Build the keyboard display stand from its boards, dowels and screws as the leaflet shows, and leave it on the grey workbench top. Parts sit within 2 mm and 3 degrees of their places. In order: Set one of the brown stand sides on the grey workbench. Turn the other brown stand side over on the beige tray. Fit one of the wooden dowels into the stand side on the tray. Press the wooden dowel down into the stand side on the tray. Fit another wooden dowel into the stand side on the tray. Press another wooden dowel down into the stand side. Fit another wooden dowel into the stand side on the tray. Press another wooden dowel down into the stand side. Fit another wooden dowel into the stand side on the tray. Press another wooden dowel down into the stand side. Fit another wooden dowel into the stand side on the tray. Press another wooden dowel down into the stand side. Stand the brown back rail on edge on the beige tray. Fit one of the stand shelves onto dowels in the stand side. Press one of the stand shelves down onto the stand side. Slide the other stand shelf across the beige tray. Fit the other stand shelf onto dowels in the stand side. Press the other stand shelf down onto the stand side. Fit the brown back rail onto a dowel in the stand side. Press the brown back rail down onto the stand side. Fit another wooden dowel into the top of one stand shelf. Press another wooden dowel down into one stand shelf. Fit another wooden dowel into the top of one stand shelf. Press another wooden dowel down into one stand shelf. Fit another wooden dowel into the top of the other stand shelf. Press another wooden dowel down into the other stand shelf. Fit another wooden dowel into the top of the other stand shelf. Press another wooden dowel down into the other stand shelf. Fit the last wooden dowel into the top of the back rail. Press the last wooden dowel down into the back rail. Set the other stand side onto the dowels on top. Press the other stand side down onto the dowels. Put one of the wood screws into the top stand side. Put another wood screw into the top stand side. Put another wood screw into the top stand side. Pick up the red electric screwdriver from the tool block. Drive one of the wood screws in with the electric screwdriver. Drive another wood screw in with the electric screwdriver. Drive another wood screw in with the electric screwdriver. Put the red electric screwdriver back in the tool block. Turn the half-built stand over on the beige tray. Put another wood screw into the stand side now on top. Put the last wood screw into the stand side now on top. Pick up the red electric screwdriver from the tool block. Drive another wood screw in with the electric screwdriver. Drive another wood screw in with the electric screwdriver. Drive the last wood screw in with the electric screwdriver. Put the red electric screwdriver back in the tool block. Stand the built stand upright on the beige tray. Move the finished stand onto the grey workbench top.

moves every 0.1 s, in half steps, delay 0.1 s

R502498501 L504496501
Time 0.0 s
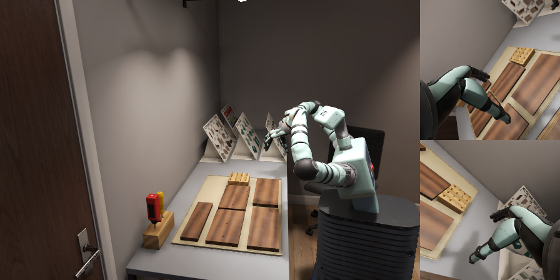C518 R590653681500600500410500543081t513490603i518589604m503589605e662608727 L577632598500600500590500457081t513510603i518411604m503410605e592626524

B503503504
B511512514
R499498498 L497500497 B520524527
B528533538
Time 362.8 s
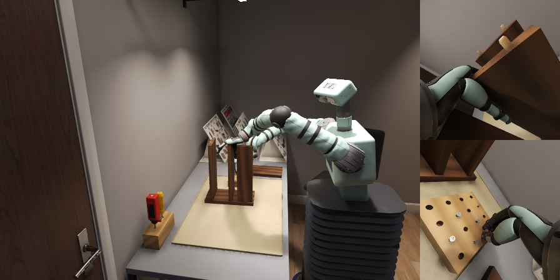C518 R535695678500600500400500494001t513533604i520548605m505545604e621630711 L516641610470595495593530520081t513510603i517411604m504410605e570579550

Rt501504499
hold
hold
Rm500499500
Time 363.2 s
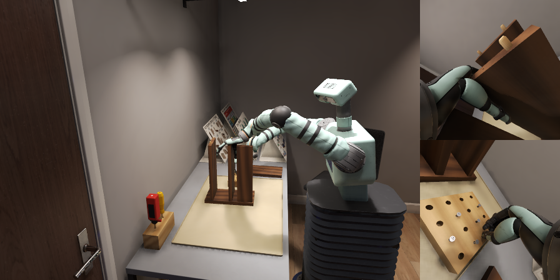C518 R535695678500600500400500494000t513534604i520548605m505545604e621630711 L516641610470595495593530520081t513510603i517411604m504410605e570579550

hold
hold
hold
R498498499 L502512501
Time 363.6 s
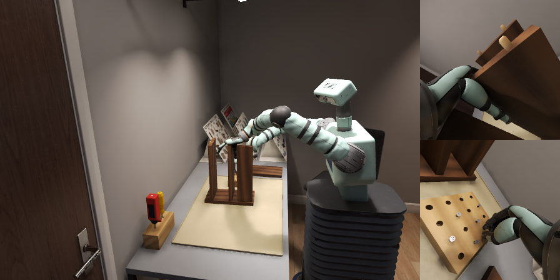C518 R535695678500600500400500494000t513534604i520548605m505545604e621630711 L516641610470595495593530520081t513510603i517411604m504410605e570579550

R498492499 L504492501
R499482498 L502466501
R501472496 L506438500
R505466497 L509422496
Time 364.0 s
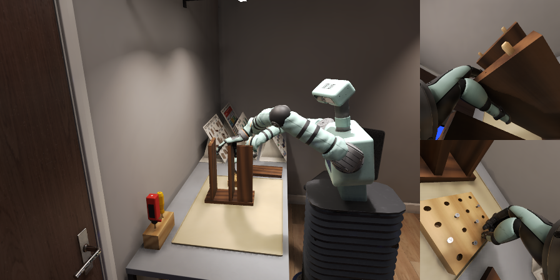C518 R534694678500600500400500494000t513534604i520548605m505545604e622628712 L516636611471595494594530519081t513510603i517411604m504410605e572575549

R507466498 L507418496
R504478495 L503420497
L499430496
L499458498
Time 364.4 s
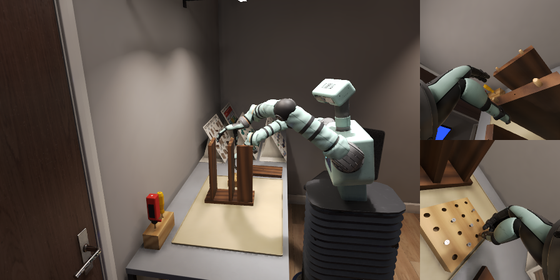C518 R535688678500600500400500494000t513534604i520548605m505545604e623625712 L517621610470595494593531519081t513510603i517411604m504410605e575570547

hold
hold
hold
hold
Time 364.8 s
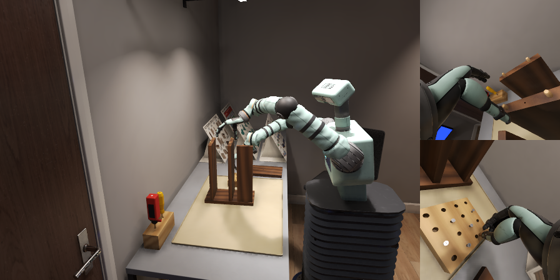C518 R534688678500600500400500494000t513534604i520548605m505545604e622625712 L517616610470595494593531519081t513510603i517411604m504410605e577568547

hold
R503496497
R505496497 L501500496
R505496497
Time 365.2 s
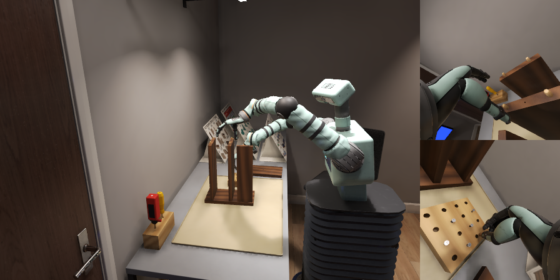C518 R535688678500600500400500494000t513534604i520548605m505545604e623625712 L517616610470595494593531519081t513510603i517411604m504410605e577568547

hold
L501498496
hold
hold
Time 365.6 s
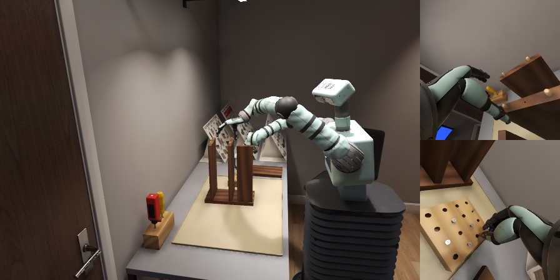C518 R535688678500600500400500494000t513534604i520548605m505545604e623625713 L517616610470595494593531519081t513510603i517411604m504410605e576569547

R503460484500496500500 L508500479500514500500
R504422470499492502500t499504499 L513502462500530500500
R506406456499488502500 L516502453501536498500
R509404448499488502500 L516504453499536498500
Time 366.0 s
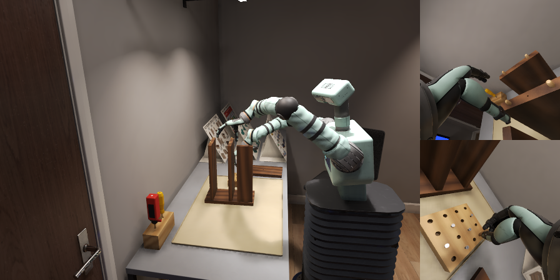C518 R535680676499600499400499491000t513534604i520548605m505545604e623621713 L518617607469595497595531509081t513510603i517411604m504410605e575568538

R508406444499488502500 L513504456499536498500
R506410443500488500500 L512504458501536498500
R507414440500488500500 L514504458501534498500
R509414434499488502500 L514504458501534498500
